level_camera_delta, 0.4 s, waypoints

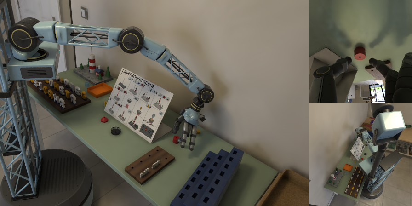R 203 900 1100, -41 90 -17, 26 -6 -96, 50, tips 0 -38 176, 30 123 159, 0 36 178, -30 124 157. Base. Camera 951, 4 54 84, 100 -8 0

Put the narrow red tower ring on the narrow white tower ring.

R501521501500500500489t500504499i500500499m500494499r500498501 B500500500
